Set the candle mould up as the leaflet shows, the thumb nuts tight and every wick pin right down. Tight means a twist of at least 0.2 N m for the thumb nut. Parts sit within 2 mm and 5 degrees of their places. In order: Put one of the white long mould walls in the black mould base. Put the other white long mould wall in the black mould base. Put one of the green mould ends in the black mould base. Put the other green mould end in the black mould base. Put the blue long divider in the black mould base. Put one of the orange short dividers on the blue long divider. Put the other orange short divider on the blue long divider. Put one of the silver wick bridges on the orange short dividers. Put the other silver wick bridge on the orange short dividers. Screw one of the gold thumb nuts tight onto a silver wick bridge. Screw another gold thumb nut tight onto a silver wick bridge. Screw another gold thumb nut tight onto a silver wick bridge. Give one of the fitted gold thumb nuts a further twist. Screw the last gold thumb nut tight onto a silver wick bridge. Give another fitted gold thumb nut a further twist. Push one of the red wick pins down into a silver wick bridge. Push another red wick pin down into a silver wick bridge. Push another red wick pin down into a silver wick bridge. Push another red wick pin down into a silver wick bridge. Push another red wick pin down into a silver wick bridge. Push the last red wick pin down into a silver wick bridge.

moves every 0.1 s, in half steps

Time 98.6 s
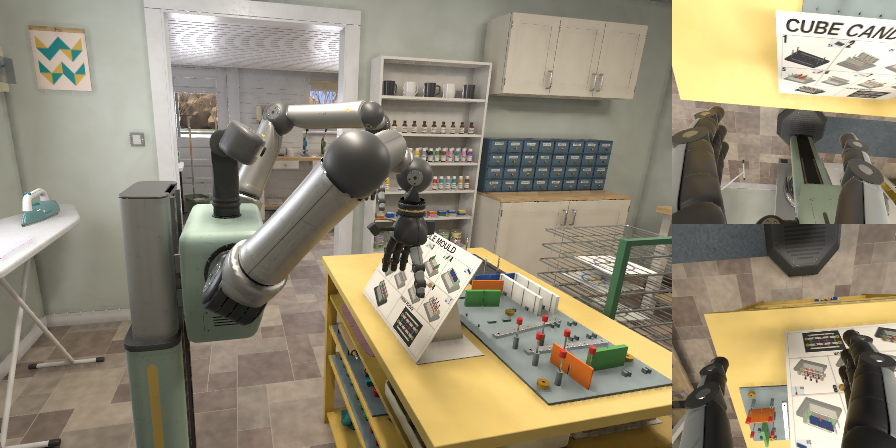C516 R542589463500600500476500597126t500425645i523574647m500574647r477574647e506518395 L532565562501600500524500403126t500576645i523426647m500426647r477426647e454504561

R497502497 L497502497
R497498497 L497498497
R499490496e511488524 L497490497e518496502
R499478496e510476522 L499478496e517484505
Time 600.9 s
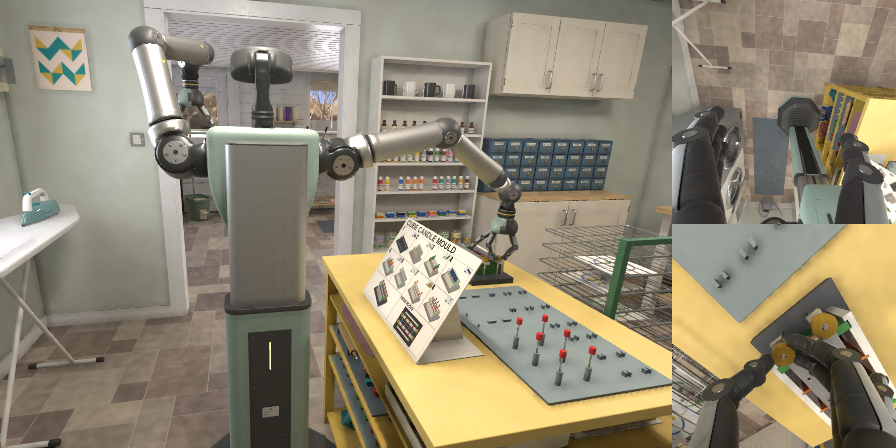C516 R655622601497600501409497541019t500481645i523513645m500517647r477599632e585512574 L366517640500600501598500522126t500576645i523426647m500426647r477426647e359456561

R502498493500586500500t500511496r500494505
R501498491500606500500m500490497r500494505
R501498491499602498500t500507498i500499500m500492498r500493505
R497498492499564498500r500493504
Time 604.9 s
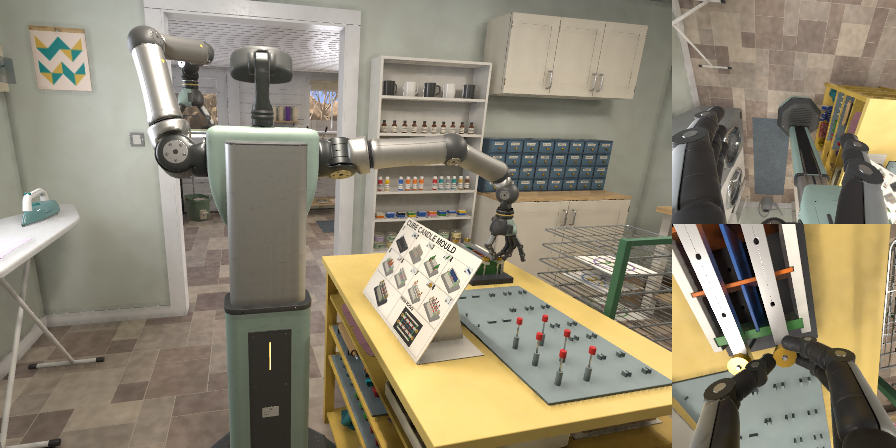C516 R654622598501600500600499505019t500482645i523506643m500519647r477578645e589523563 L366517640500600501598500522126t500576645i523426647m500426647r477426647e358456561

hold
hold
Rt500509496i500503501m500486495
R498498490500500500500t500503499i500501500m500495499
R498498490500498500500t500499500m500501500
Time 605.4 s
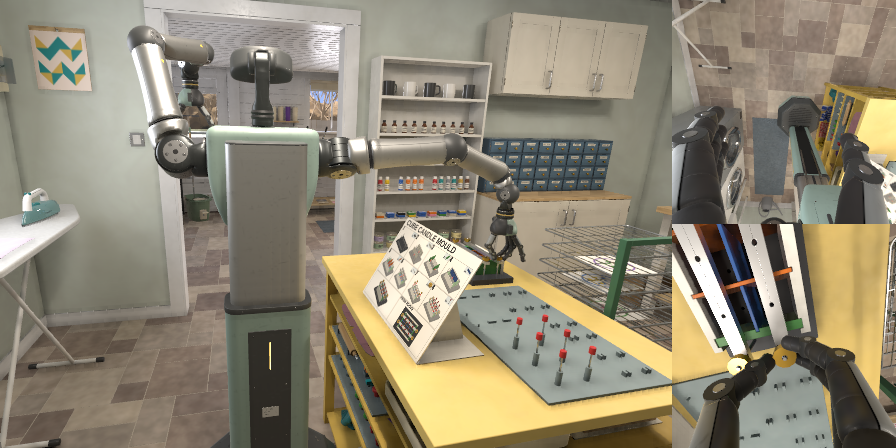C516 R654622598500600500600500505021t500481645i523506643m500519647r477578645e589524563 L366517640500600501598500522126t500576645i523426647m500426647r477426647e358456561

R497498491499490498500
R499496492499456498500i500502500m500501500
R504496492500418500500t500499500i500503501m500501500
R504498494500400500500t500498500i500504500m500503500
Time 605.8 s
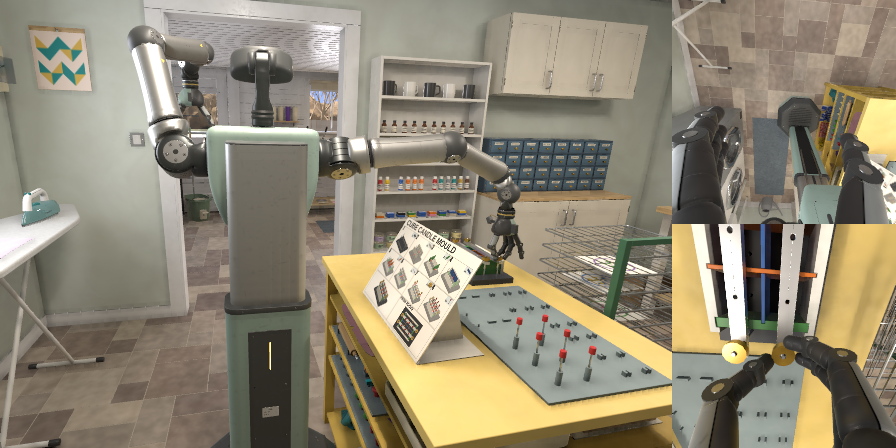C516 R655622598500600500589499545024t500479645i523509644m500521647r477578645e588522564 L366517640500600501598500522126t500576645i523426647m500426647r477426647e358456561

R501498497502394499500t500493500i500512501m500506500r500508496
R499498498502394499500t500492499i500517501m500505499r500514492
R498498501500396500500t500494500i500518502m500503500r500519488
R497498503500396500500t500498500i500509502m500500499
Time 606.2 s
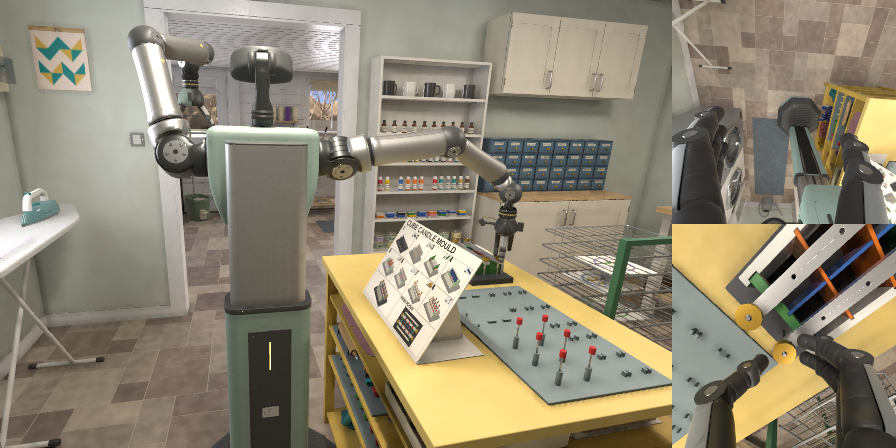C516 R656621599500600502531499595035t500473645i523526646m500526647r477592637e588518566 L366517640500600501598500522126t500576645i523426647m500426647r477426647e358456561

R496500506500398500500i500502501r500511492
R495500504502398499500r500508494
R494502502502396499500i500498500
R492500501500396500500
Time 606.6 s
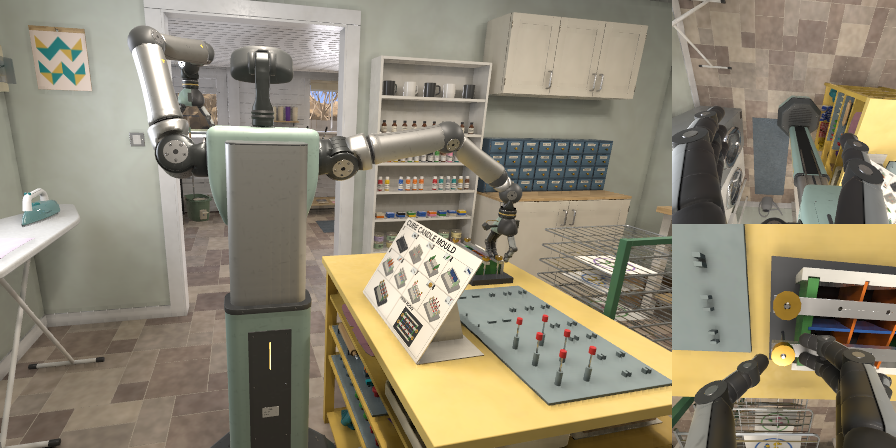C516 R656622601499600502456497590034t500473645i523526646m500525646r477602629e587515570 L366517640500600501598500522126t500576645i523426647m500426647r477426647e358456561

R492500501500406500500
R494500500500438500500
hold
R497498499502496499500
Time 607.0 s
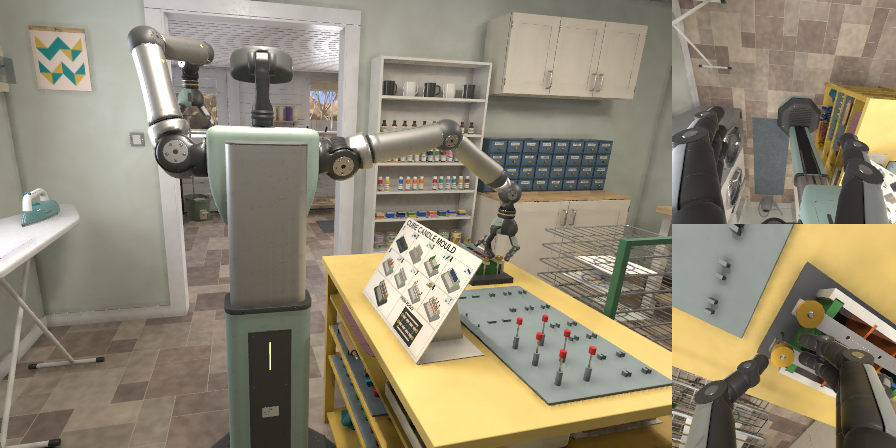C516 R655622601498600502427497568034t500473645i523525646m500525646r477602629e586513573 L366517640500600501598500522126t500576645i523426647m500426647r477426647e358456561

R497498497
hold
hold
R499496496t500502500i500499500m500499500
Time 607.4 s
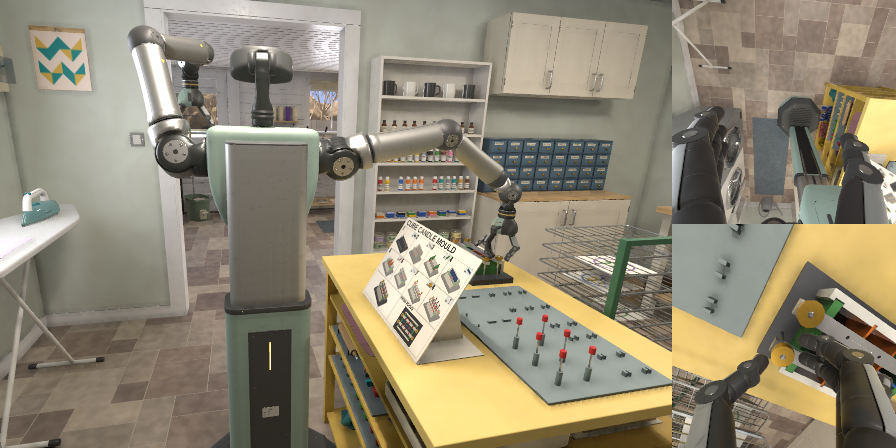C516 R655622601498600502427497568034t500473645i523525646m500525646r477602629e586513572 L366517640500600501598500522126t500576645i523426647m500426647r477426647e358456561

R501496496t500505500i500495500m500495500
Rt500508500i500492500m500492500
R497498497500502500500t500511500i500489500m500489500
R497498497t500502500i500499500m500499500
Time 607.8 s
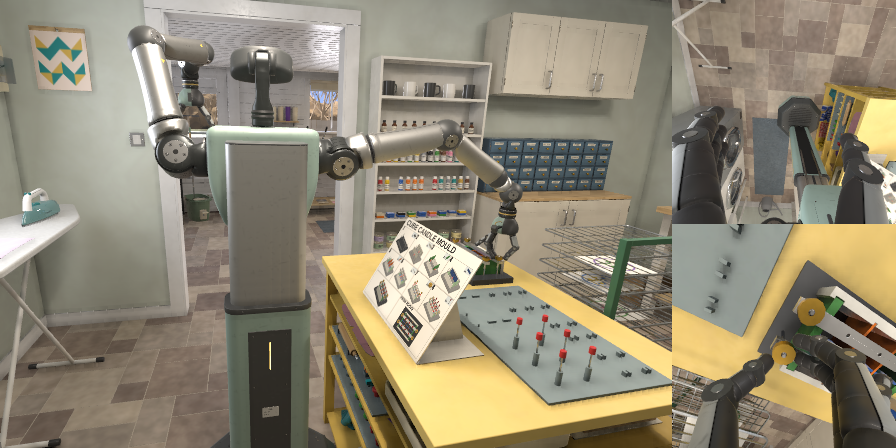C516 R656622601498600502427497569021t500480645i523517646m500519647r477602629e586513572 L366517640500600501598500522126t500576645i523426647m500426647r477426647e358456561

R497498497500500500500t500504498i500498499m500497499r500498502
Rt500508496i500496498m500493497r500495504
R496500495500506500500t500511495i500493497m500490496r500492506
R497498492500542500500r500493506
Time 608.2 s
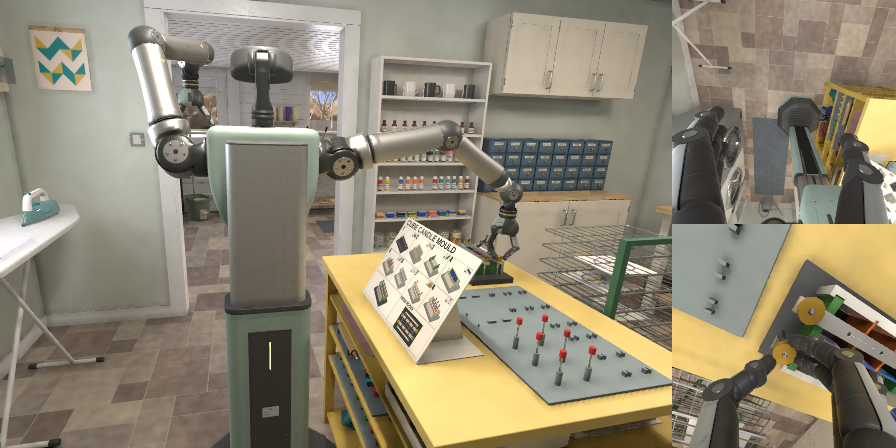C516 R656622601497600502431497572018t500482644i523514645m500518646r477596634e586514572 L366517640500600501598500522126t500576645i523426647m500426647r477426647e358456561

R497498492500574500500t500511496i500494498m500488496r500494505
R497496492499558498500r500493505
R496496495499522498500t500508498i500498500m500491498
Rt500509497i500498500m500489497
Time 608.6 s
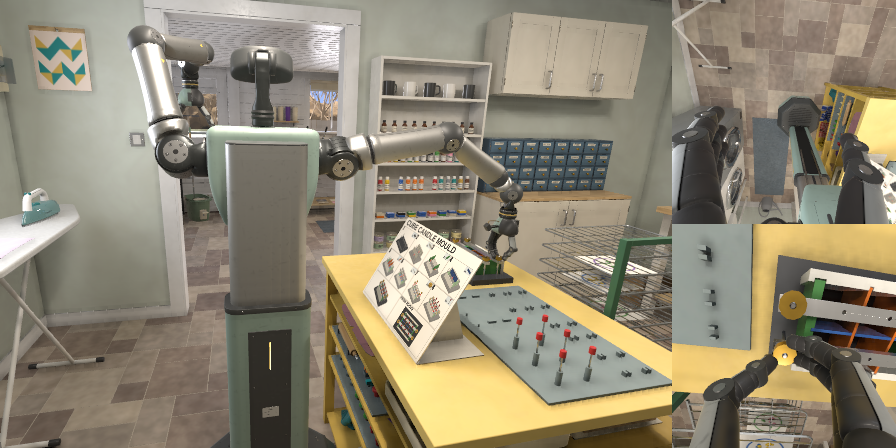C516 R656622600498600502458497591017t500484643i523512644m500518646r477589640e587515570 L366517640500600501598500522126t500576645i523426647m500426647r477426647e358456561

Rm500488496r500496503
Rt500510497i500496499m500487496r500495503
Rr500496502
R496498495500522500500r500500499
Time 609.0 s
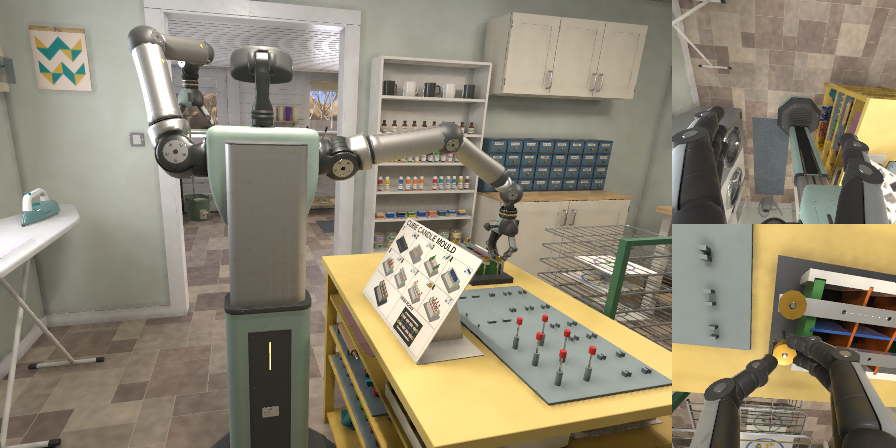C516 R656622600498600502460497591016t500484644i523512645m500518646r477584643e587515570 L366517640500600501598500522126t500576645i523426647m500426647r477426647e358456561

R497498492500564500500t500511496r500499500
R497498492500572500500r500497502
R498498494500540500500i500499499m500486495r500494503
hold
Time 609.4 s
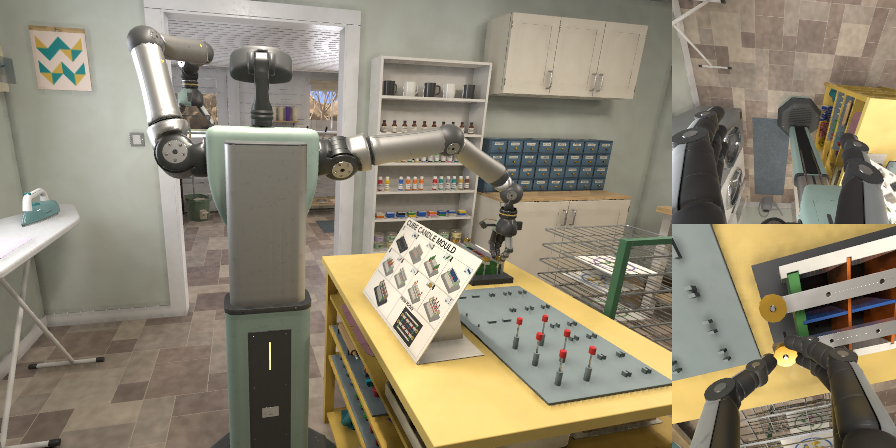C516 R656622599498600502494498600019t500483644i523509644m500520647r477581644e587517569 L366517640500600501598500522126t500576645i523426647m500426647r477426647e358456561

Ri500501500m500483494r500498501
Rr500498500
R499498498501524497500
R498498494499566498500
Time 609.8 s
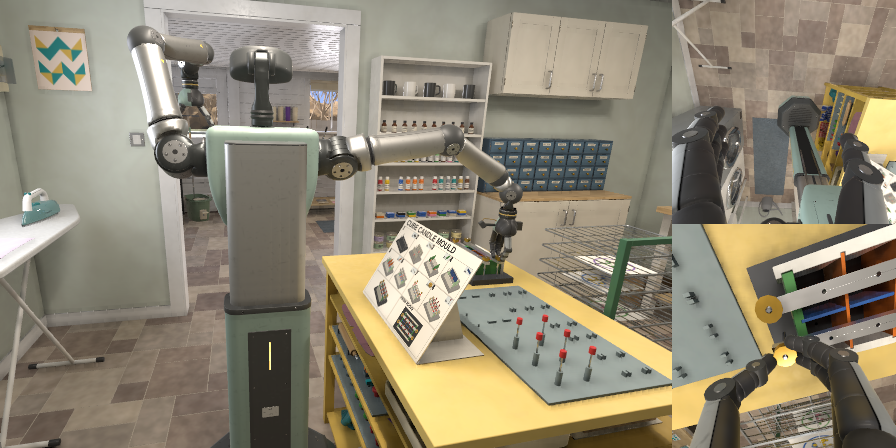C516 R656622599499600502508498600019t500483644i523511645m500519647r477578645e587517568 L366517640500600501598500522126t500576645i523426647m500426647r477426647e359456561

R497498492499572498500
R494500494500538500500i500497499m500487495
R494498496t500510496i500498499m500489496r500500501
R496498495500502500500t500511495i500498499m500488495
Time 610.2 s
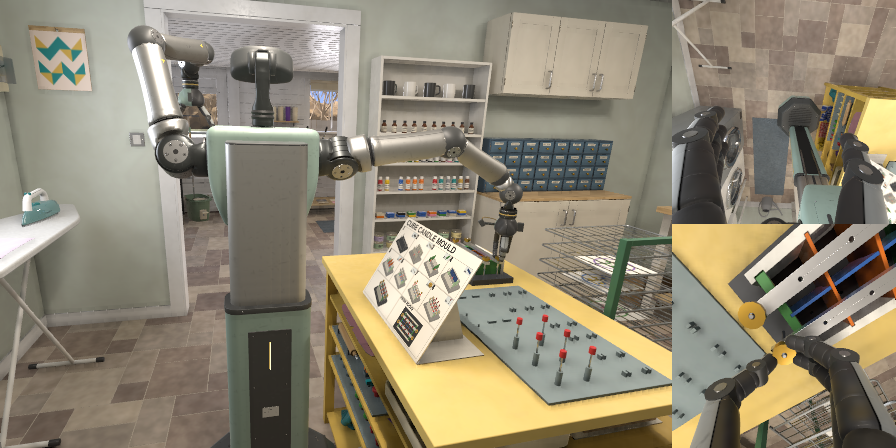C516 R656622599499600502533498594016t500483644i523511644m500517646r477578645e588518567 L366517640500600501598500522126t500576645i523426647m500426647r477426647e358456561

hold
Rr500499500
R496498495500522500500t500511496
R494498494500564500500
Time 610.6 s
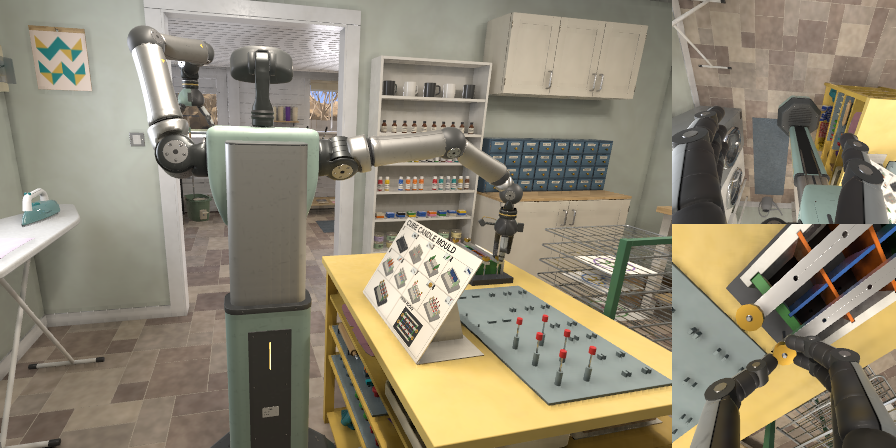C516 R656622599499600502544499590017t500484644i523510644m500518646r477577645e588519567 L366517640500600501598500522126t500576645i523426647m500426647r477426647e358456561

R494498494499570498500
R498496494499540498500
Ri500502501m500484495
R501498496
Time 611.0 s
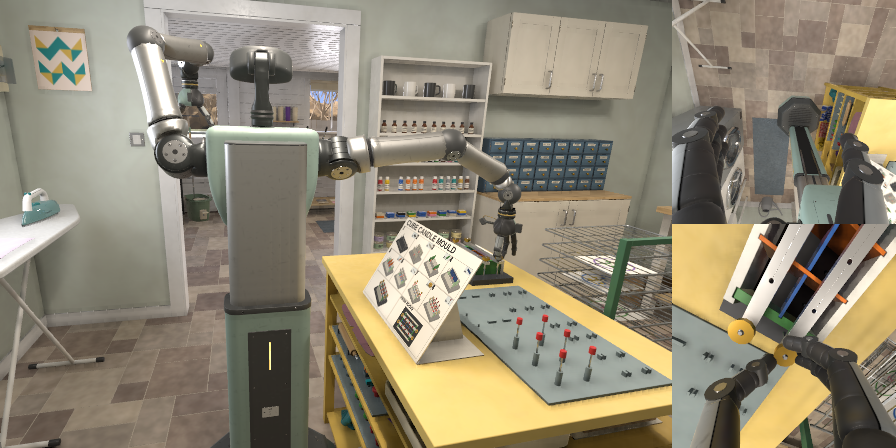C516 R655622598500600501565499576019t500483645i523508644m500519647r477577645e588520565 L365517640500600501598500522126t500576645i523426647m500426647r477426647e358456561

hold
Rt500506498i500502501m500492498
Rt500499500i500500499m500499500
Ri500501500m500501500
hold
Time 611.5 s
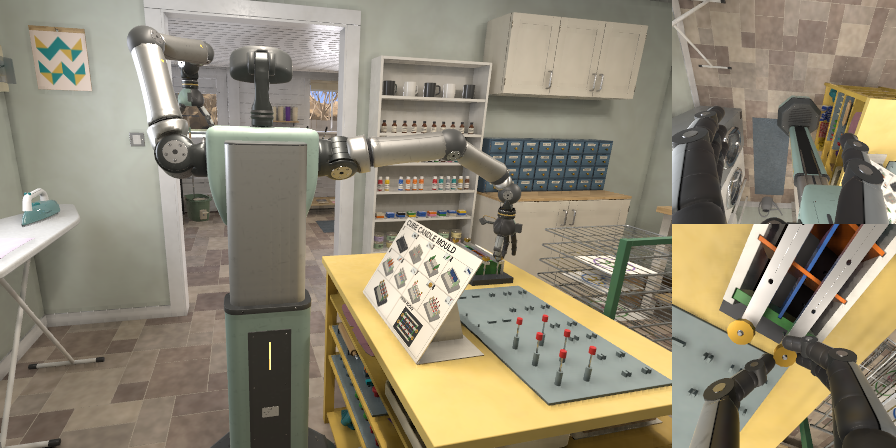C516 R655622599500600501566499576023t500480645i523507643m500521647r477577645e588520565 L366517640500600501598500522126t500576645i523426647m500426647r477426647e358456561

Rt500500499i500503501m500501500
Ri500504501m500501500
Rt500495500i500509501m500505500r500502499
Rt500492500i500518503m500506500r500512494
Rt500491500i500521503r500517491
Rt500496500i500514502m500502500
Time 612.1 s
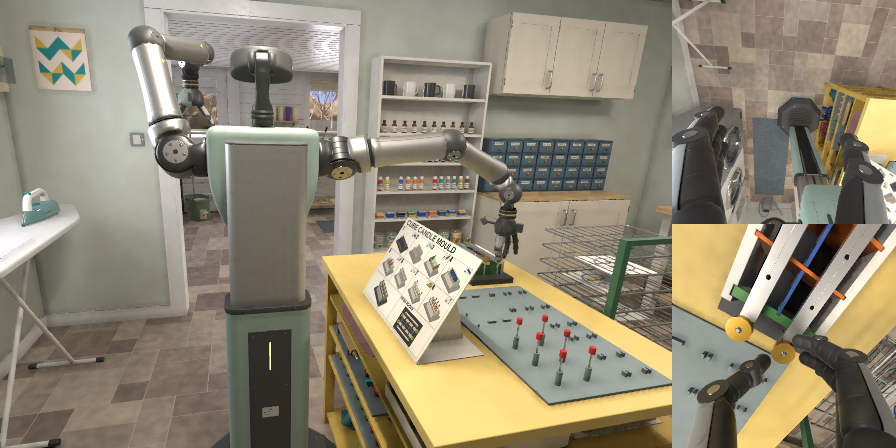C516 R656622598500600501566499575034t500474645i523521646m500526647r477587641e588520565 L366517640500600501598500522126t500576645i523426647m500426647r477426647e358456561

Ri500504501m500499500r500513491
Rr500509493
Rt500501500r500508494
Ri500498500
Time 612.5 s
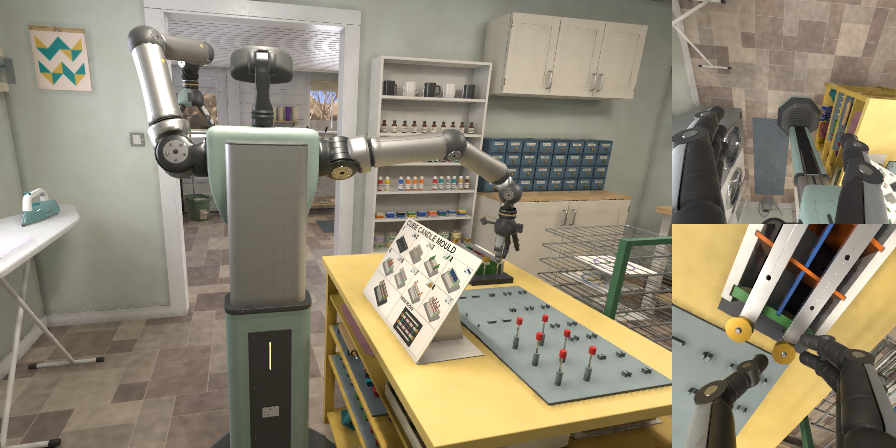C516 R656622598500600501566499575035t500473645i523526647m500525647r477600631e588520565 L366517640500600501598500522126t500576645i523426647m500426647r477426647e358456561

R496488495i500499500
R494470496r500502498
R494458496
R494460496
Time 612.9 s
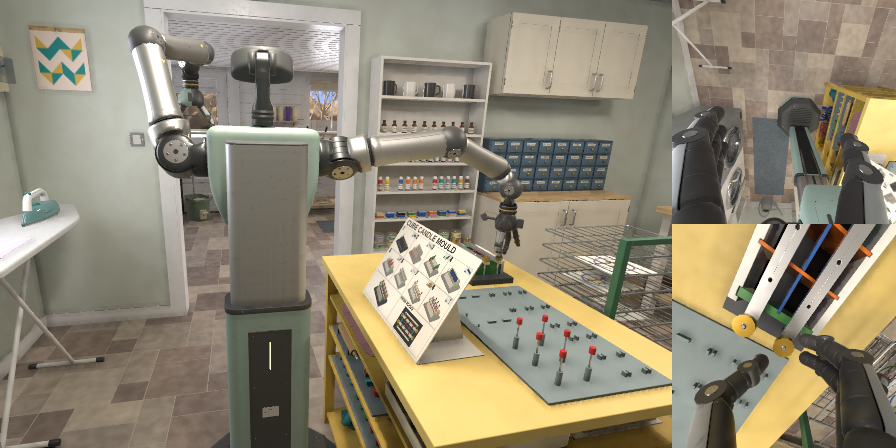C516 R656616598500600501566499575034t500473645i523525646m500525647r477601631e588517564 L366517640500600501598500522126t500576645i523426647m500426647r477426647e358456561

R494474496
R495488498
hold
hold
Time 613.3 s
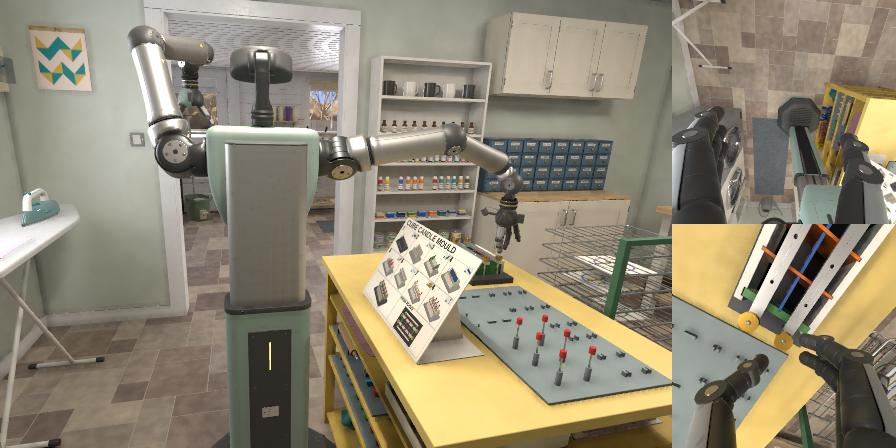C516 R656613598500600501566499575034t500473645i523525646m500525647r477601631e587516564 L366517640500600501598500522126t500576645i523426647m500426647r477426647e358456561

hold
R494494496 L496498495
R494482496e501500532 L496486495e522486526
R494466496e501482532 L498468494e520468525
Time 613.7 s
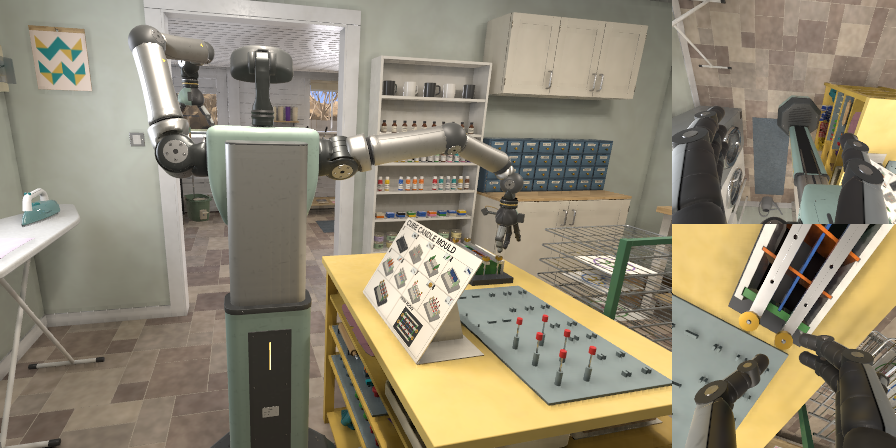C516 R656612598500600501566499575034t500473645i523525646m500525647r477601631e587514564 L366516640500600501598500522126t500576645i523426647m500426647r477426647e359454561

R496452495e501474532 L498454494e524456525
R494444496e501472532 L496448495e533454526
R494446496e501472532 L496450495e532456529
R495454498e502476533 L498456494e525460527
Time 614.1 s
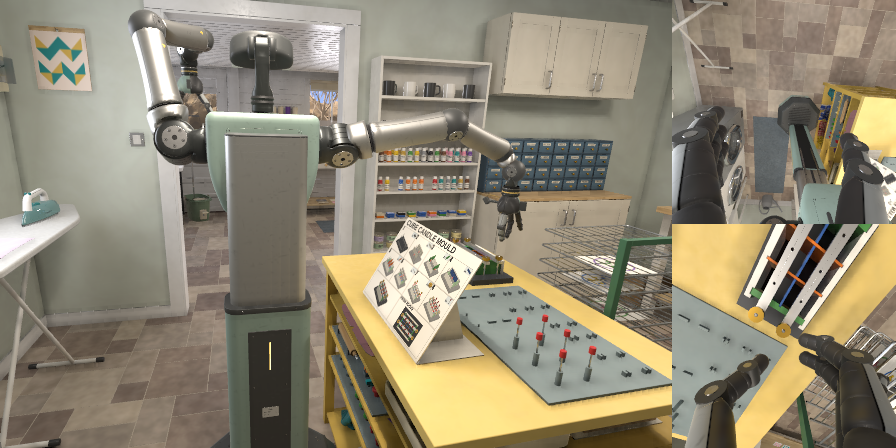C516 R656600598500600501566499575034t500473645i523525646m500525647r477601631e587504564 L366505640500600501597500522126t500576645i523426647m500426647r477426647e360444561

R493458498e502480535 L499460496e523462528
R493466498e502484533 L499468496e516464526
R494480496e503496533 L498484494e510474526
hold
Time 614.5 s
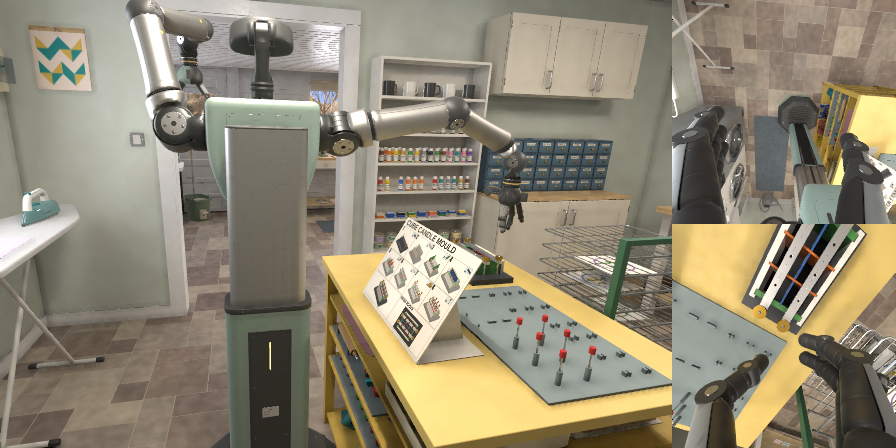C516 R656594598500600501566499575034t500473645i523525646m500525647r477601631e587496564 L366498640500600501598500522126t500576645i523426647m500426647r477426647e358436561

hold
hold
L499500496
hold
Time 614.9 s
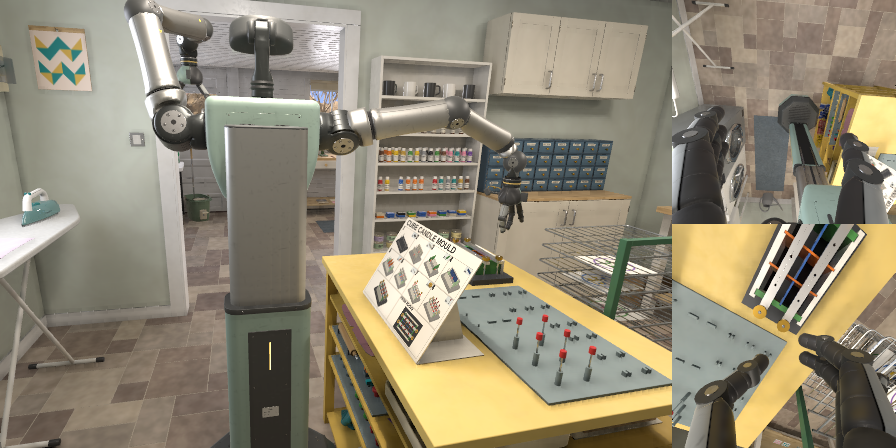C516 R656594598500600501566499575034t500473645i523525646m500525647r477601631e587496564 L366498640500600501598500522126t500576645i523426647m500426647r477426647e358436561

B496500500
B487500500
B474501499
B462501499
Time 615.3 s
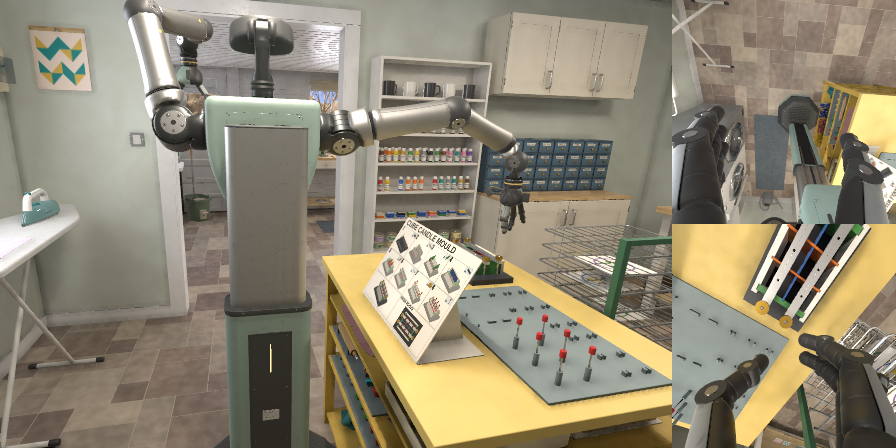C516 R657594594500600501566499575034t500473645i523525646m500525647r477601631e588496559 L367498637500600500598500522126t500576645i523426647m500426647r477426647e359436556

B451502499
B443502499
B438502499
B437501499
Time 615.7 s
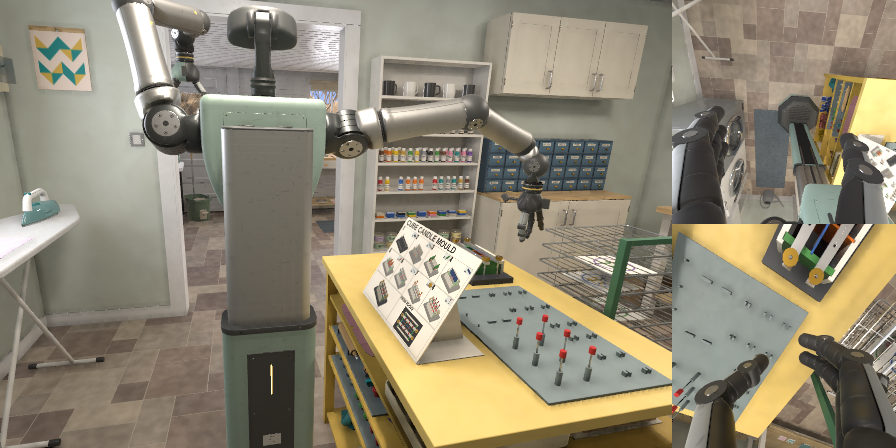C516 R662593568500600502566499575034t500473645i523525646m500525647r477601631e593496535 L372497611500600501598500522126t500576645i523426647m500426647r477426647e364436533

B436501499
B441501499
B446502499
B453502500
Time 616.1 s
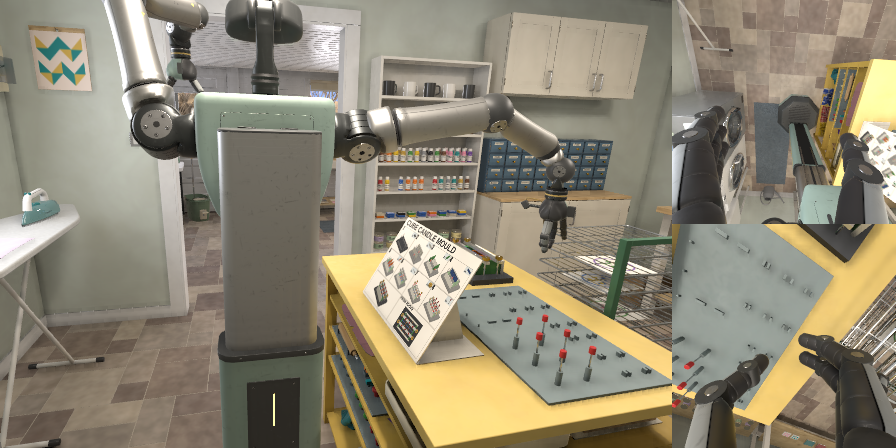C516 R667594543500600501567499575034t500473645i523525646m500525647r477601631e598496510 L378497587500600501598500521126t500576645i523426647m500426647r477426647e369436509

B463501500
B475500500
B488500500
hold
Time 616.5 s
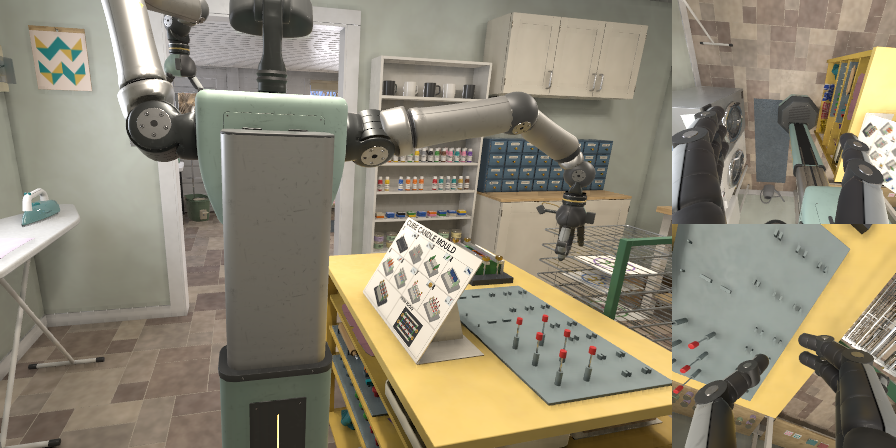C516 R671594530500600502566499575034t500473645i523525646m500525647r477601631e600495498 L382496574500600501598500521126t500576645i523426647m500426647r477426647e372437499

R476494511
R479496506
hold
hold
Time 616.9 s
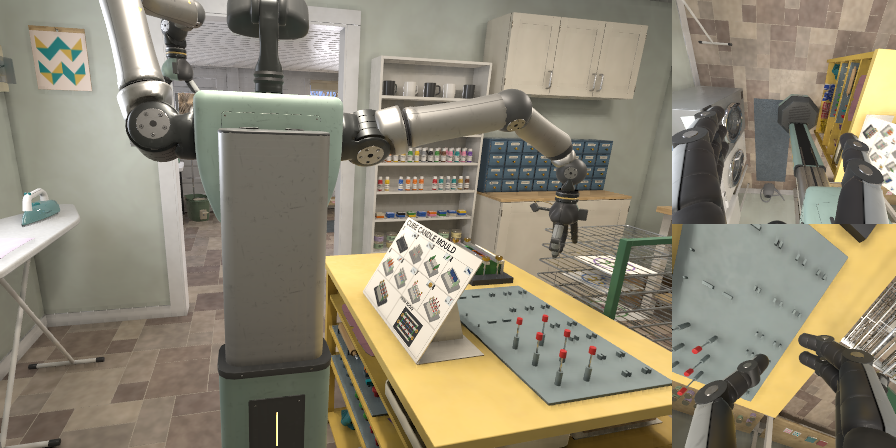C516 R668593534501600501566499575034t500473645i523525646m500525647r477601631e600494497 L378499578501600500598499522126t500576645i523426647m500426647r477426647e371437499

hold
hold
hold
hold
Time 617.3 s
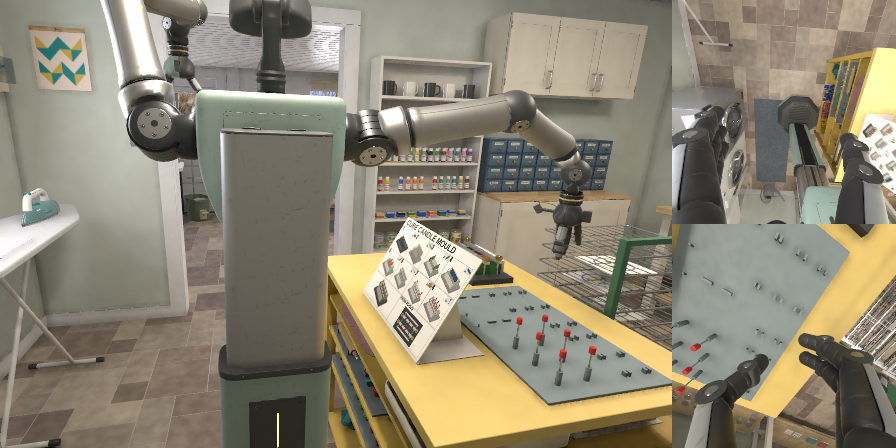C516 R670594532500600501566499575034t500473645i523525646m500525647r477601631e600494497 L380498576500600501598500521126t500576645i523426647m500426647r477426647e371437499

R487498498 L495504498
Rt500495502i500508502m500505501
Rt500484504i500526505m500519503
Rt500466504i500551498m500535503
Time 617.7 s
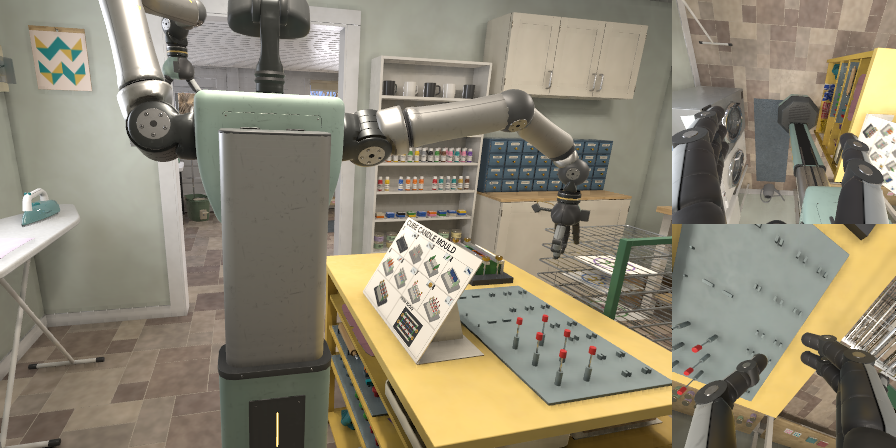C516 R669593532500600501566499575043t500469646i523533649m500530648r477601631e600494497 L380498576500600501598500521126t500576645i523426647m500426647r477426647e370437499

Rt500459500i500561487m500541499
Rt500464496i500547484m500533496
Rt500477495
Ri500513491
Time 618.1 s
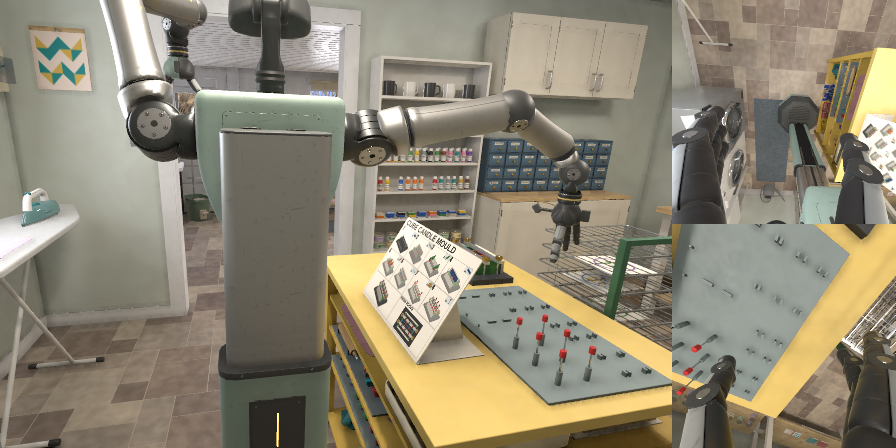C516 R669593532500600501566499575124t500430647i523593637m500572647r477601631e600494497 L380498576500600501598500521126t500576645i523426647m500426647r477426647e370437499

Rt500494498i500507494
Rt500499499i500507494m500499500r500502498
R484506480t500503499m500495500
R471512462500502500500t500507500m500492500
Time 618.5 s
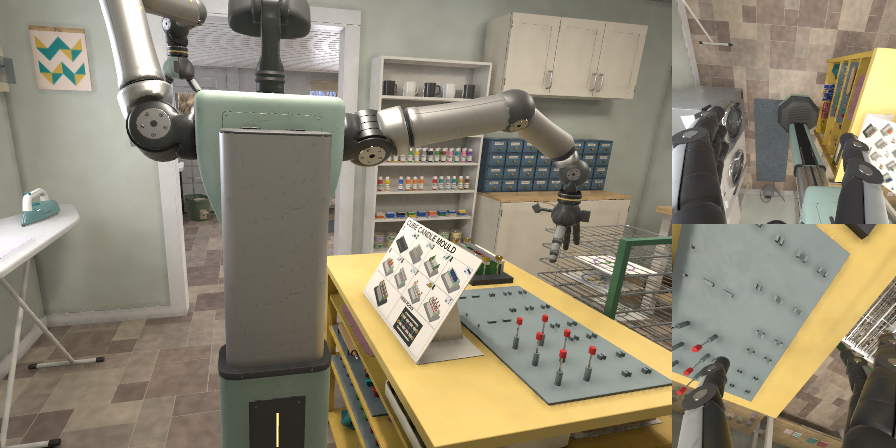C516 R668594531500600501566499575126t500427645i523601631m500572647r477600631e600494495 L380498576500600501598500521126t500576645i523426647m500426647r477426647e370437499

R457518435500504500500t500509500m500490500
R445526414500506500500t500511500i500501499m500490500
R436532400502506499500t500509500m500489500
R433534397501506502500t500507500m500489500
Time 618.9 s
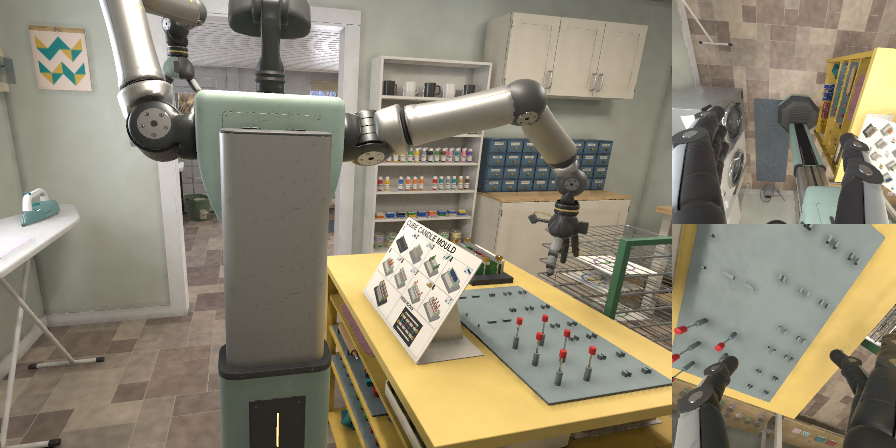C516 R659599515501600501569498573104t500438645i523602629m500560647r477600631e597489476 L380498576500600501598500521126t500576645i523426647m500426647r477426647e370437499

R431536398501506502500t500506500m500489500
R435536404501506502500t500506500m500489500
R445534418t500507500m500489500
R453534430499504503500t500507499m500489499
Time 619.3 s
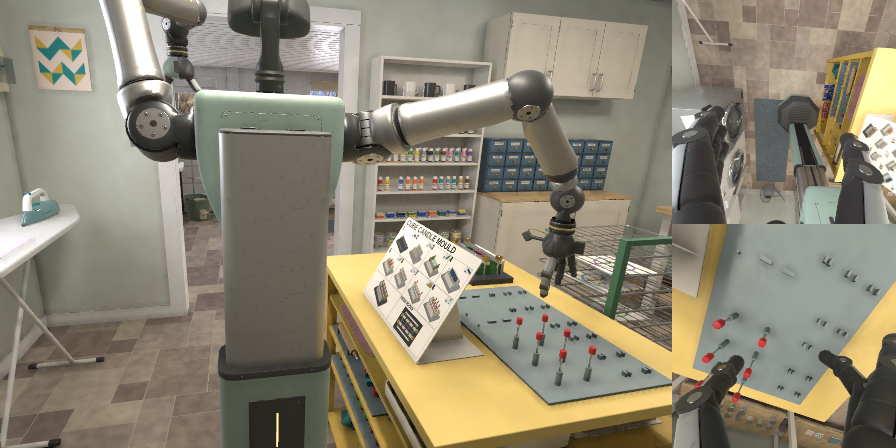C516 R646606495501600501571499570084t500444646i523603629m500546647r477600631e590488459 L380498576500600501598500521126t500576645i523426647m500426647r477426647e371437499

R468534454t500508499m500489499
R482532475t500509500m500488500
R491522488t500509500m500488501
R494510496t500509500m500488500
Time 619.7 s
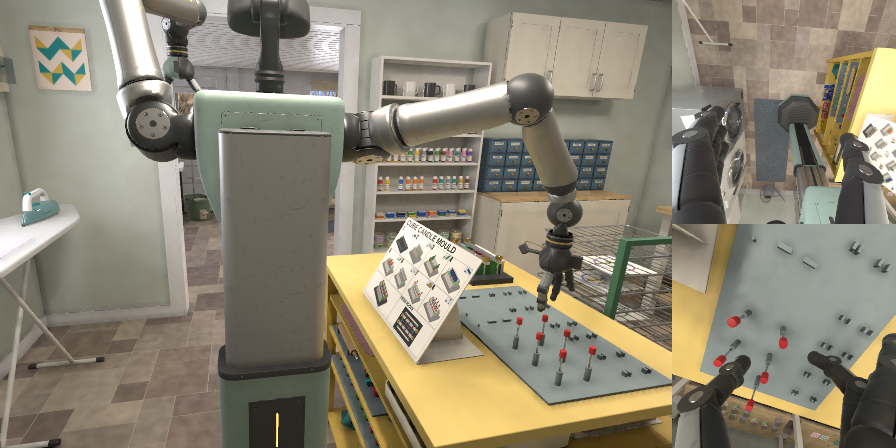C516 R642613489500600501572499569063t500453645i523603629m500533647r477600631e589490456 L380498576500600501598500521126t500576645i523426647m500426647r477426647e371437499

R495502498t500509500m500488500
Rt500509500m500495500
Rt500510500m500495500
Rt500511500
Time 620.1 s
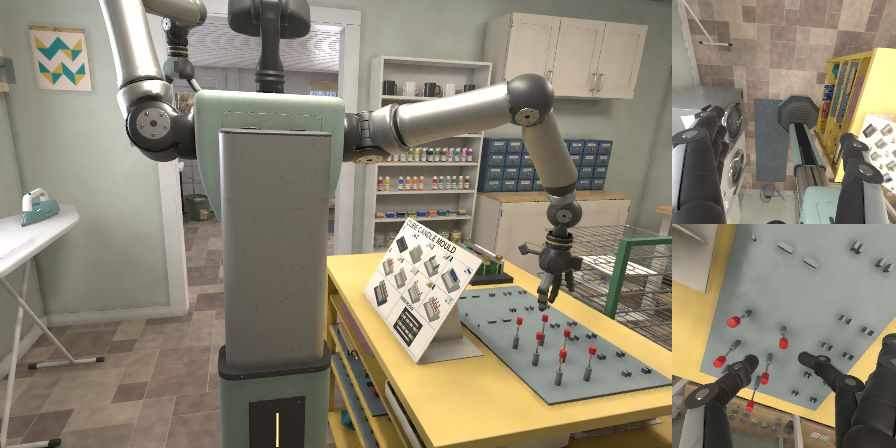C516 R641613489500600501572499569044t500463645i523603629m500524647r477600631e589490456 L380498576500600501598500521126t500576645i523426647m500426647r477426647e371437499

Rt500512500
Rt500506500
Rt500504499i500498501m500492498r500501499
Rt500502500i500499500m500499500r500502498
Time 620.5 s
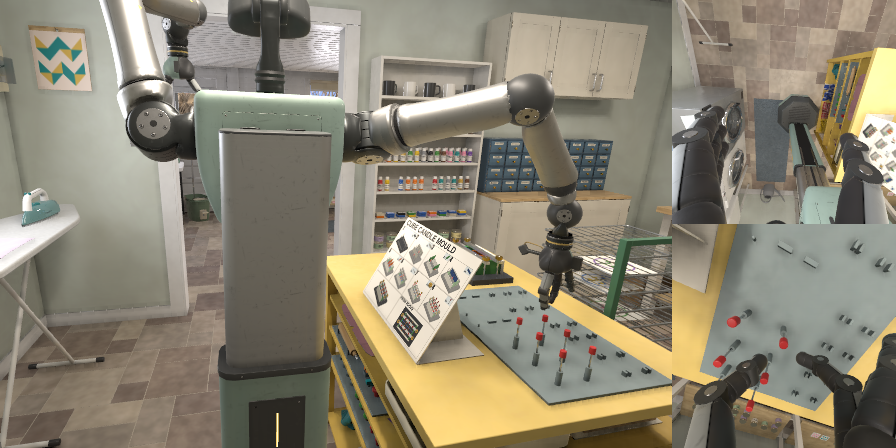C516 R642613489500600501572500569031t500472645i523602629m500521646r477600631e589490456 L380498576500600501598500521126t500576645i523426647m500426647r477426647e371437499

Rt500505500i500501500m500501500
Rt500505499i500501500m500497499
Rt500501500i500501499m500502501r500503497
Rt500501500
